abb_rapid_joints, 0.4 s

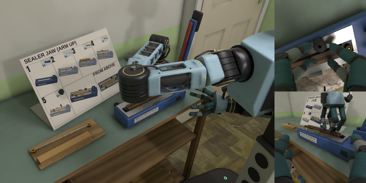R joints -29 11 -65 118 -67 -8 135, 205 196 92, 56 83 -2, 83 -56 1, 112, tips 19 -66 131, 19 66 131, -19 66 131, -19 -66 131. L joints 40 86 -47 133 -97 87 -53, 341 310 85, 0 0 -100, -15 -99 0, 33, tips 18 24 131, 19 -25 131, -19 -24 131, -19 23 131. Torso joints 653. Base. Camera -430 750 757, 71 -33 -62, -39 -92 4
T_ROB_R: MoveAbsJ [-28.8,11.0,-65.5,117.6,-67.5,-8.2,135.3], vmax, fine, tool0;
T_ROB_R: g_MoveTo 111.7;
T_ROB_R: Set_thumb [18.6,-65.9,131.1];
T_ROB_R: Set_index [18.6,65.7,131.2];
T_ROB_R: Set_middle [-18.6,65.7,131.2];
T_ROB_R: Set_ring [-18.6,-65.8,131.2];
T_ROB_L: MoveAbsJ [40.2,86.2,-46.9,133.4,-96.7,87.2,-52.7], vmax, fine, tool0;
T_ROB_L: g_MoveTo 32.7;
T_ROB_L: Set_thumb [18.3,24.3,130.6];
T_ROB_L: Set_index [18.6,-24.6,131.0];
T_ROB_L: Set_middle [-18.6,-23.7,130.9];
T_ROB_L: Set_ring [-18.6,23.3,130.7];
Set_torso [653.4];
Set_base [0.0,0.0,0.0];

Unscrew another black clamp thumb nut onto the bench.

T_ROB_R: Set_thumb [18.6,-65.8,131.2];
T_ROB_R: Set_ring [-18.6,-65.7,131.2];
T_ROB_L: MoveAbsJ [39.8,87.1,-46.3,131.0,-95.8,86.6,-100.7], vmax, fine, tool0;
T_ROB_L: Set_thumb [18.3,24.2,130.6];
T_ROB_L: Set_index [18.6,-25.5,131.0];
T_ROB_L: Set_middle [-18.6,-23.3,130.8];
T_ROB_L: Set_ring [-18.6,23.3,130.8];
Set_base [-0.1,0.0,0.0];
